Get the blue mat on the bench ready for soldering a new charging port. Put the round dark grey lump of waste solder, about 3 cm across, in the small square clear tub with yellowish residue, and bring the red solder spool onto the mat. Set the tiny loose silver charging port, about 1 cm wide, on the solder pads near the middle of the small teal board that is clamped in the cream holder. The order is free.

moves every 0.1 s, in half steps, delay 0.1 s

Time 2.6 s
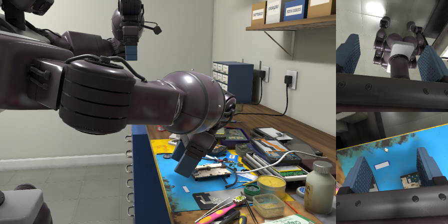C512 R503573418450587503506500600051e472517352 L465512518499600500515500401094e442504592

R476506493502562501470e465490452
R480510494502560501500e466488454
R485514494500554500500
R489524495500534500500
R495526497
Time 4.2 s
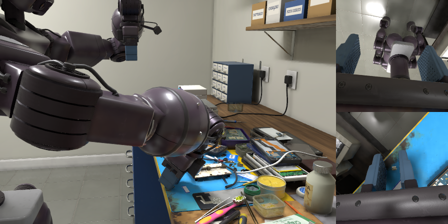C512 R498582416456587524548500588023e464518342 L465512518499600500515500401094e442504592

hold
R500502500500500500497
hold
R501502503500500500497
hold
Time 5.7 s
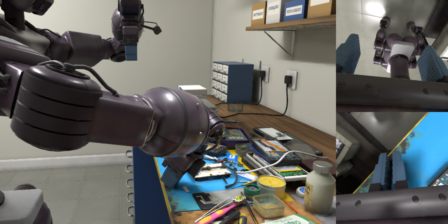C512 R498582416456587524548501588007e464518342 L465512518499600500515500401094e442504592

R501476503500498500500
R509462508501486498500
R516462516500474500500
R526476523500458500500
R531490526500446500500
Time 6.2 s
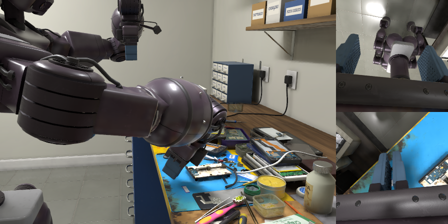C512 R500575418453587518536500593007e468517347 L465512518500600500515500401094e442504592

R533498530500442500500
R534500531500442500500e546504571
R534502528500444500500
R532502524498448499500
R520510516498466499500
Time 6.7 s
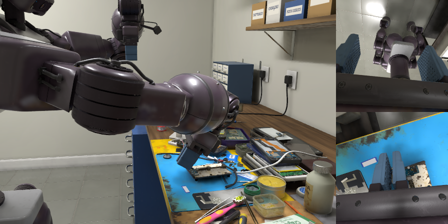C512 R510574426451586490480500598007e479519365 L465512518499600500515500401094e442504592

R509516508500486500500
R502514501500496500500
hold
R500500500
hold
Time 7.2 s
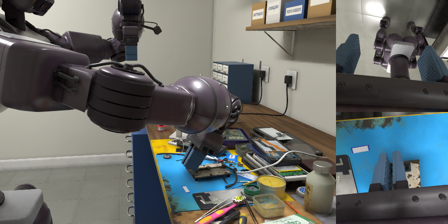C512 R511577428452586486473500596007e480520368 L465512518499600500515500401094e442504592

hold
R500506500
R500508500
R500510500
R503508499
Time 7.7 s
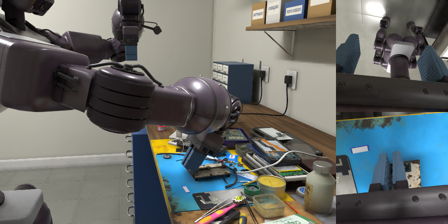C512 R512578427452587487473500596007e480520368 L465512518499600500515500401094e442504592

R500506500
R500502500
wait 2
R500502500500500500503
hold
R500500500
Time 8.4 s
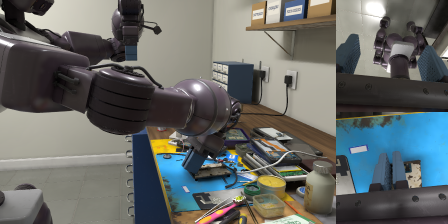C512 R512579427452587487473500596007e480521368 L465512518499600500515500401094e442504592

R500494500
R500486500
R500478500
R500474500500500500536
R500476500
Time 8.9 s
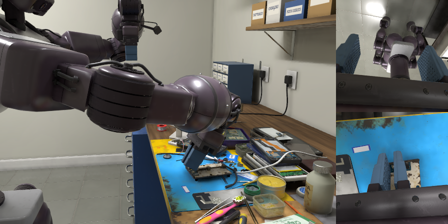C512 R512574427452587487473500596031e480519367 L465512518499600500515500401094e442504592

R500482500
R500490500
hold
hold
hold
R496500509500510500500
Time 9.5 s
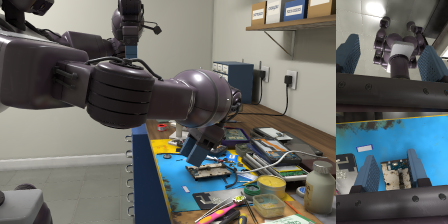C512 R512572427452587486473500596046e480518367 L465512518499600500515500401094e442504592

R491500520500524500500
R484502533500540500500
R481502545500554500500e494506491
R480500550500560500500e494504488
R480498550502562501500
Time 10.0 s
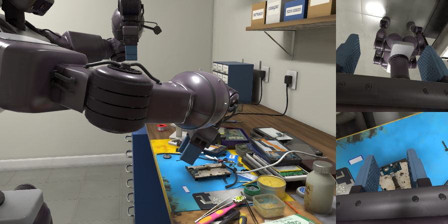C512 R508572437451587505511501599046e479520366 L465512518499600500515500401094e442504592

R481500548502562501500
R483500546500562500500
R483498549500562500500
R481500552502562501500
R481500555502562501500
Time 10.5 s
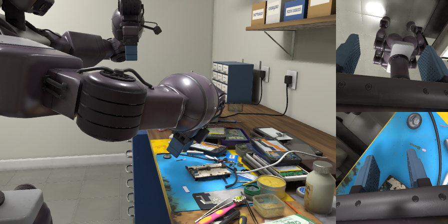C512 R503572449460587529559500581046e476523362 L465512518499600500515500401094e442504592

R481500555500562500500e494500491
R482500551500562500500
R484500547500562500500
R486510541502558501500
R489516536502550501500
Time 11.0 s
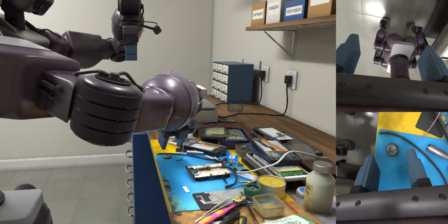C512 R498573463484587547595500532046e475524361 L465512518499600500515500401094e442504592

R492524522500530500500
R496526509
R498520503500502500500
hold
hold
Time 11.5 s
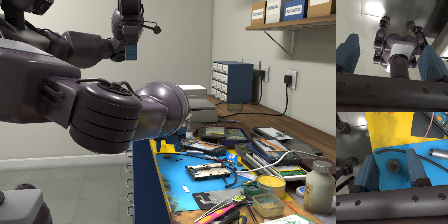C512 R497578466490587549598500518046e475527362 L465512518499600500515500401094e442504592

hold
R499508497500500500495
R499518497
R498522499500500500495
R498518499
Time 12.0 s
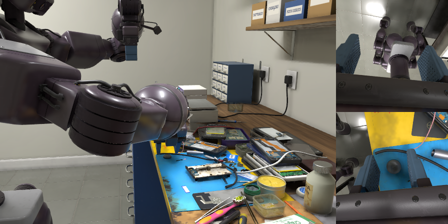C512 R497580466491587549598500518040e474528362 L465512518499600500515500401094e442504592

R498512499500500500496
hold
hold
R500500500500500500504
R500500500500500500504
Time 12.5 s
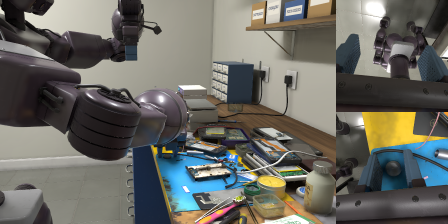C512 R497582466491587549598500518035e474529362 L465512518499600500515500401094e442504592

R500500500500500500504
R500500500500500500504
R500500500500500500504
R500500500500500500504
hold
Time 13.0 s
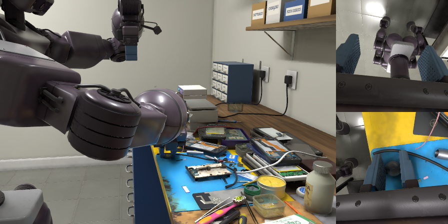C512 R497582466491587549598500519024e474529362 L465512518499600500515500401094e442504592

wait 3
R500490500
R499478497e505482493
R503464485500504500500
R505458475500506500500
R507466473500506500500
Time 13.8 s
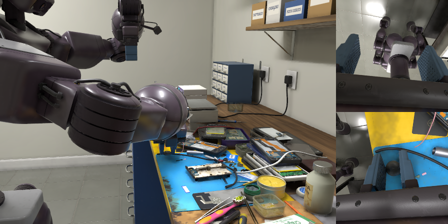C512 R497575463492587549599500516025e474524359 L465512518499600500515500401094e442504592

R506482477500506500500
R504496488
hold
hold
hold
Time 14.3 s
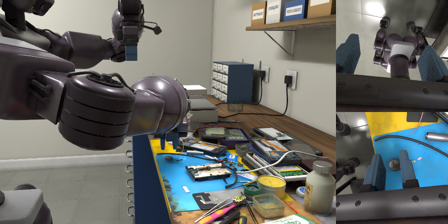C512 R498573460493587550599500513025e473523356 L465512518499600500515500401094e442504592

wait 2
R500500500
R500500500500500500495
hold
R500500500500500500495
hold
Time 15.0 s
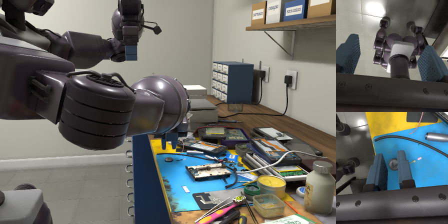C512 R498573460493587550599500513019e473523356 L465512518499600500515500401094e442504592

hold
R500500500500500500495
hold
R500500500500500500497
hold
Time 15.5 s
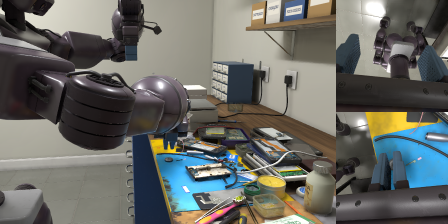C512 R498573460493587550599500513001e473523356 L465512518499600500515500401094e442504592

R500500500500498500540
R498504499500490500540
R498506499500480500540
R497510498500470500540
R496512499500462500527
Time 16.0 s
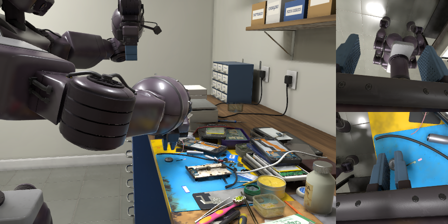C512 R498574460488587549597500524026e473524357 L465512518499600500515500401094e442504592

R494514498500460500500
R497514498500462500500
R497510498500468500500
R497508498500476500500e508498513
R498504499500486500500
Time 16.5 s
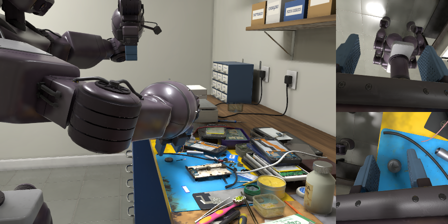C512 R497577459472586542583500555046e475525361 L465512518499600500515500401094e442504592

hold
hold
R501508498500502500495
R501518498
R501522498500500500495
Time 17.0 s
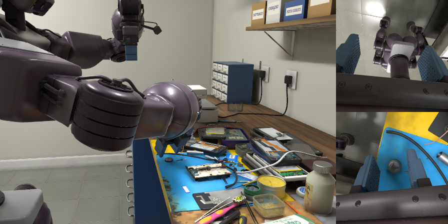C512 R497578459471586541582500557045e475526362 L465512518499600500515500401094e442504592

R501520498500500500496
R500512500
hold
R500500500
R500500500500500500495
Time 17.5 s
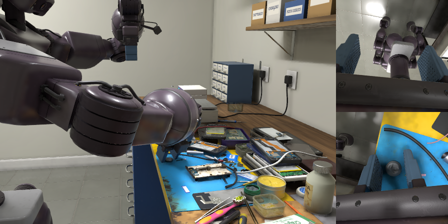C512 R497582459471586541582500557036e475527362 L465512518499600500515500401094e442504592

hold
R500500500500500500495
hold
R500500500500500500495
hold
